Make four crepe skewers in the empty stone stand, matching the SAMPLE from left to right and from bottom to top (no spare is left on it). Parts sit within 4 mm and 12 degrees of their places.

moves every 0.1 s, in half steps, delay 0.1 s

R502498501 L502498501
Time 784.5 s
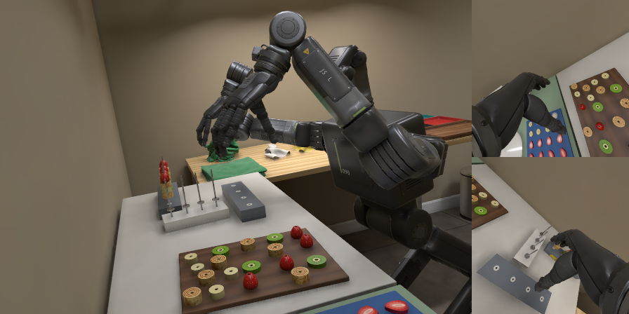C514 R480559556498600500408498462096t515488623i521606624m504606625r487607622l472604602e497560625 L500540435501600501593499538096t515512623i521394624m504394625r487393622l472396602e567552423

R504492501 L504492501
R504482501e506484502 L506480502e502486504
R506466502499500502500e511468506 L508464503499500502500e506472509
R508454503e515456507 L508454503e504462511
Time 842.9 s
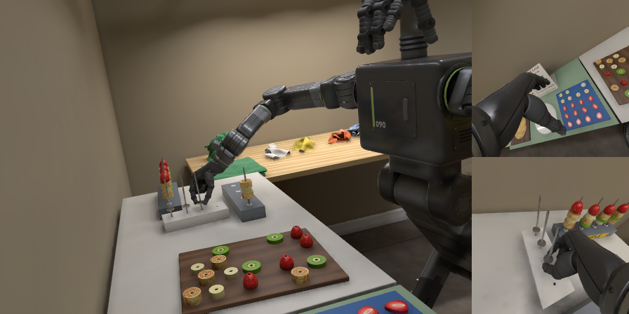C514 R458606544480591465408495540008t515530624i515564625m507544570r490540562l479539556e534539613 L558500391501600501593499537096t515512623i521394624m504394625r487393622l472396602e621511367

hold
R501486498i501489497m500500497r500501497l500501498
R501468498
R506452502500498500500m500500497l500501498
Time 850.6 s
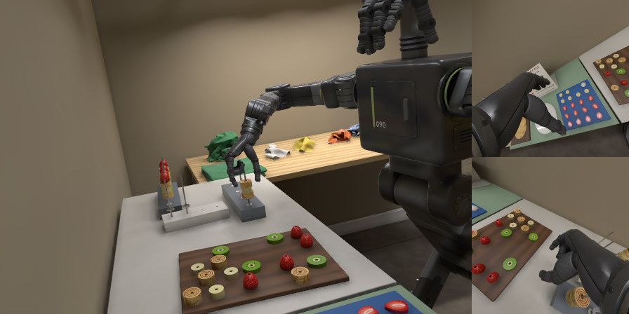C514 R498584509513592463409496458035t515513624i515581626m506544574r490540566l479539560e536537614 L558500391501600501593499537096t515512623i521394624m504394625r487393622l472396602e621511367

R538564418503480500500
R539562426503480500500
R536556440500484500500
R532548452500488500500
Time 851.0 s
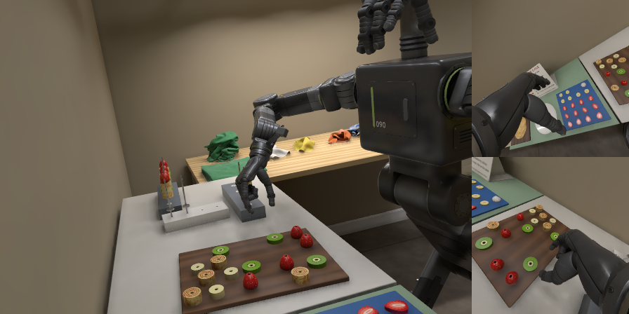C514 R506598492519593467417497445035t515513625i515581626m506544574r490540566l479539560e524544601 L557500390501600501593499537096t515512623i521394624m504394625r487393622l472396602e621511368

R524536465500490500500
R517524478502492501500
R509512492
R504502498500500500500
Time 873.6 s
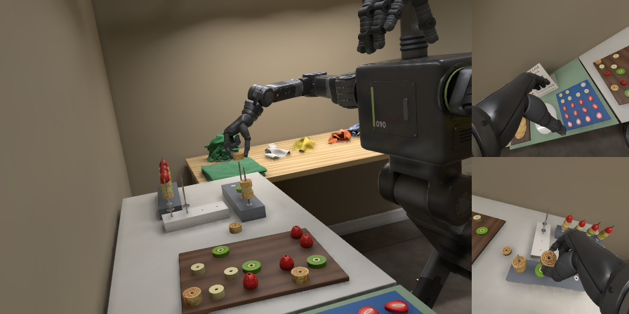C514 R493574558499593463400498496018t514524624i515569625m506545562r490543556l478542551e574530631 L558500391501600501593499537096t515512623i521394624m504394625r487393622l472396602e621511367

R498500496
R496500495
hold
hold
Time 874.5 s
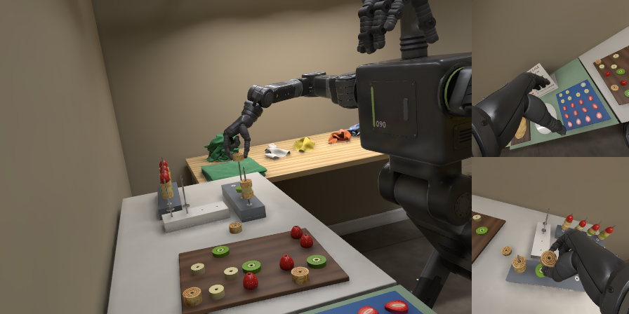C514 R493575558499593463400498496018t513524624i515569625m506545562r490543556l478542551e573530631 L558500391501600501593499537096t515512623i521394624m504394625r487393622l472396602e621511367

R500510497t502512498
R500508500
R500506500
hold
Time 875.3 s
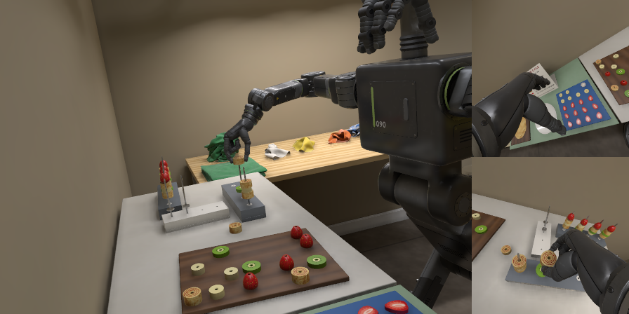C514 R493578557499593463400498496018t514524625i515569625m506545562r490543556l478542551e573530631 L558500391501600501593499537096t515512623i521394624m504394625r487393622l472396602e621511367

R497550498
R496564499
R496568499
R498562499
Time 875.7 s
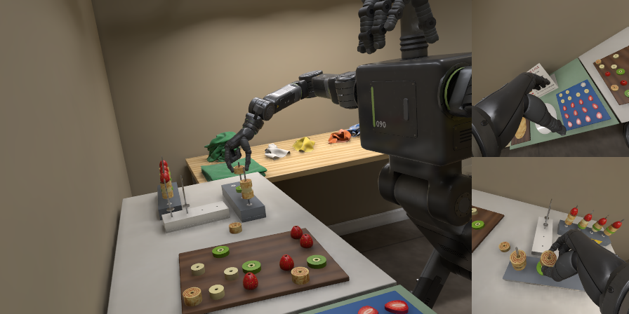C514 R492588557499593463400498496018t514524625i515569625m506545562r490543556l478542551e571530630 L558500391501600501593499537096t515512623i521394624m504394625r487393622l472396602e621511367

R498544499
R498528499t500509498i501491498
R498512499t500503500i500497500
R500504500t500499500i500501500
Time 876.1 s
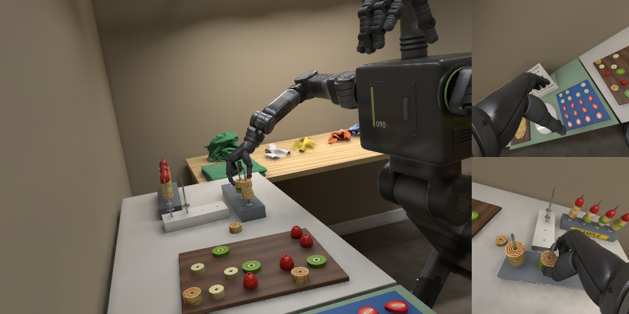C514 R492598557499593463400498496018t514524625i515569625m506545562r490543556l478542551e568530630 L558500391501600501593499537096t515512623i521394624m504394625r487393622l472396602e621511367

Rt500499500i500501500
Rt500498500i500502500
Rt500498500i500502500
Rt500494500i500505500m500499502r500499501l500499501
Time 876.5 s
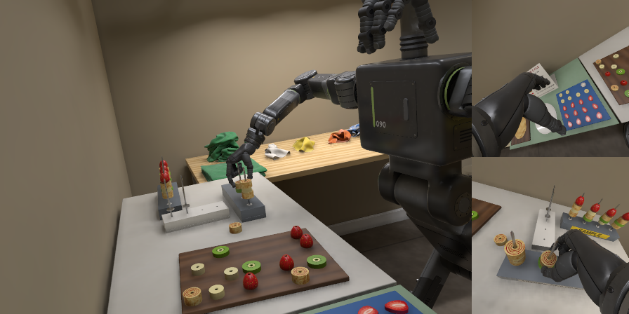C514 R492599557499593463400498496021t514522625i514571625m506545562r490543556l478542551e568530630 L558500391501600501593499537096t515512623i521394624m504394625r487393622l472396602e621511367

Rm500499506r500499502l500499504
Rt501496500i501503500m500500507r500498506l500499503
Rm500500506r500499504l501499505
R498498499m500500506r500497504l501499504
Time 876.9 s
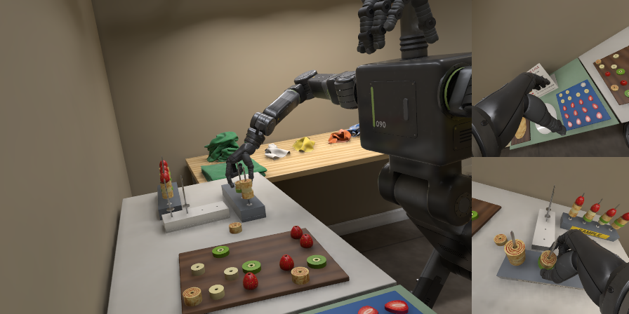C514 R492599557499593463400498496028t514517625i514576625m506544566r490542558l478540554e568530630 L558500391501600501593499537096t515512623i521394624m504394625r487393622l472396602e621511367

R498482499i500501500r500498503l501499504
R497458498r500499503l500500502
R495430494t500501500m500500501e513504503
R493412487t500503500i500498500r500501502l500500501
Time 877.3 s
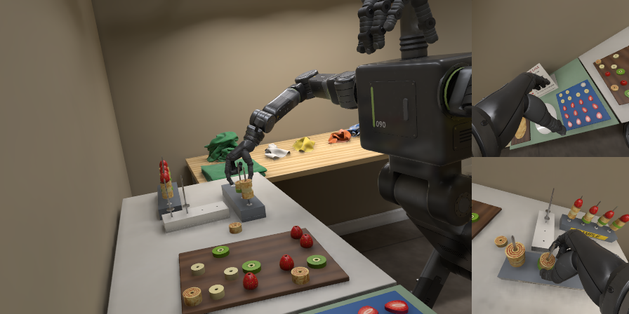C514 R492595557499593463400498497030t515516625i515577625m506544573r490539564l479539559e569530630 L558500391501600501593499537096t515512623i521394624m504394625r487393622l472396602e621511367

R483416467t500505499i500496499
R467430444500498500500t500502500i500499500
R454462425
R450492414500498500500t500499500i500501500
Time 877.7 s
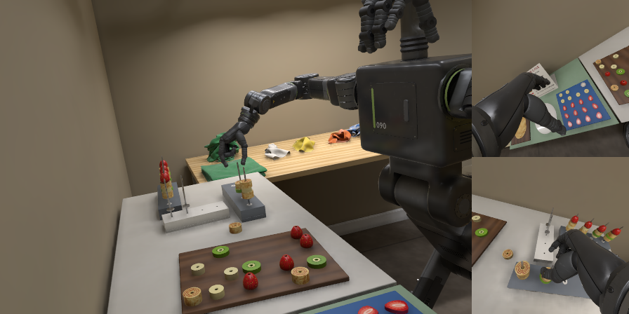C514 R488578551499593463400497496025t515519624i515575625m506544574r490540565l478539560e564531629 L558500391501600501593499537096t515512623i521394624m504394625r487393622l472396602e620511368

R453514406500498500500e397510454
R456526406500498500500e403508446
R461530407500498500500
R465534408500498500500
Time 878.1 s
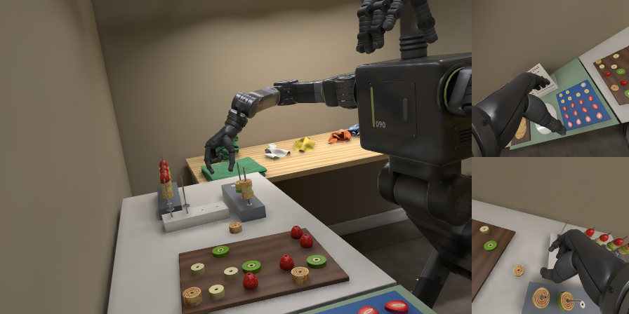C514 R479578534500593463400498495026t515519624i515576625m506544574r490540566l478539560e542534619 L557500391501600501593499537096t515512623i521394624m504394625r487393622l472396602e621511368

R469534408499498502500
R469534408499498502500
R472534408500498500500
R475534405
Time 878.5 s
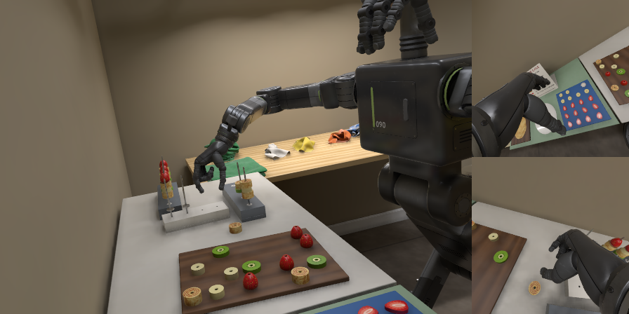C514 R471587511501593463400498492026t515518624i515576625m506544574r490540566l478539560e526538604 L558500391501600501593499537096t515512623i521394624m504394625r487393622l472396602e621511367

R479534403500498503500
R480532404
R484530402499498502500e460516411
R486528403500498500500
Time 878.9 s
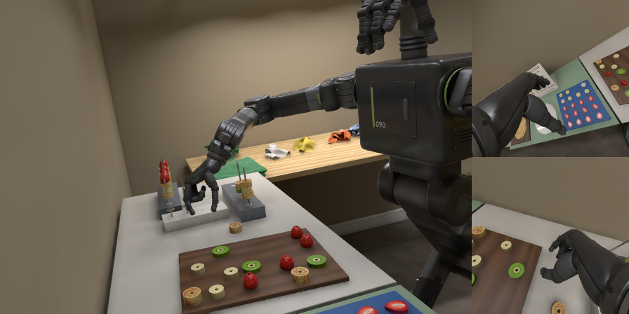C514 R466593493502593463400498491026t515518624i515576625m506544574r490540566l478539560e514543586 L557500390501600501593499537096t515512623i521394624m504394625r487393622l472396602e621511368

R487524402
R491526403499498502500
R496522416499498502500
R498516430
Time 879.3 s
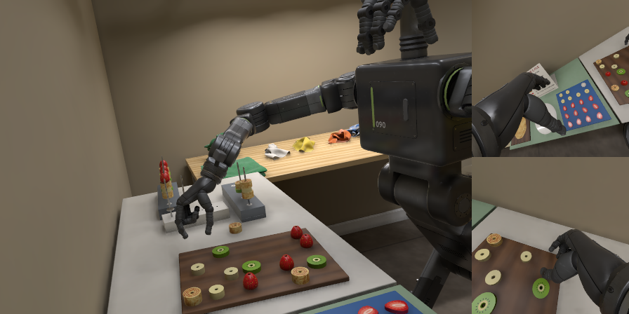C514 R463600472502593463401498489026t515518624i515576625m506544574r490540566l478539560e508547565 L557501390501600501593499537096t515512623i521394624m504394625r487393622l472396602e621511368

R499508449
R500506467499498502500
R501502486
hold
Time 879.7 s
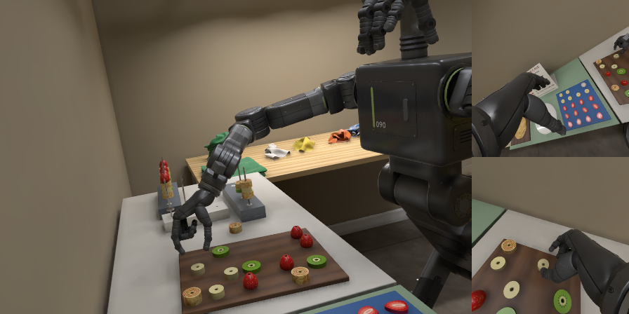C514 R462604457502593463401498488026t515518624i515576625m506544574r490540566l478539560e507549553 L557501390501600501593499537096t515512623i521394624m504394625r487393622l472396602e621511367

R502498501
hold
hold
hold
R502496504
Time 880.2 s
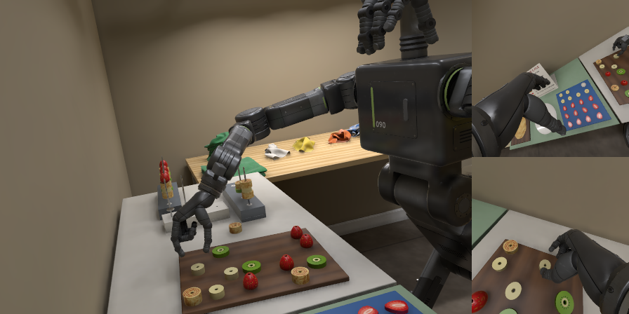C514 R462604456502593463401497488026t515518624i515576625m506544574r490540566l478539560e507549553 L557501390501600501593499537096t515512623i521394624m504394625r487393622l472396602e621511367

R502496507
hold
hold
hold
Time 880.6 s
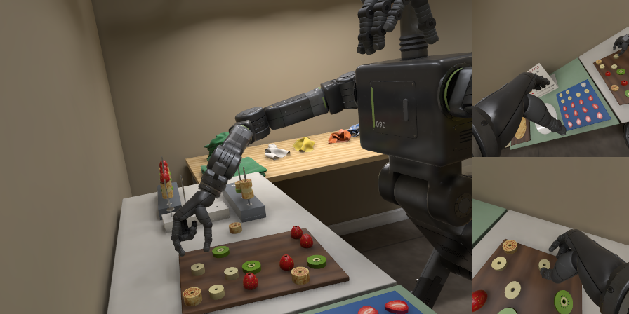C514 R462604456502593463401497488026t515518624i515576625m506544574r490540566l478539560e507549553 L557501390501600501593499537096t515512623i521394624m504394625r487393622l472396602e621511367

R503514502
R503530502
R503540502
R502538501
